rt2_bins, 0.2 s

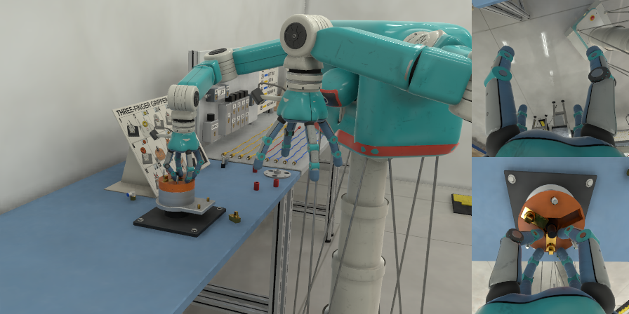R 474 -137 127, -1 -3 -100, -97 -23 2, 34, tips 0 -23 123, 24 0 123, 0 24 123, -25 0 123. L 337 365 304, 0 0 -100, 0 -100 0, 126, tips 0 73 123, 73 0 123, 0 -73 123, -73 0 123. Base. Camera 637 1144 536, -22 -94 -26, -97 22 3

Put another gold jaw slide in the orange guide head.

0 128 128 139 128 128 128 181 128 128 128 128 128 128 128 128 128 129 128 128 128 128 128 128 128 128 0 128 128 128 128 128 128 128 128 128 128 128 128 128 128 128
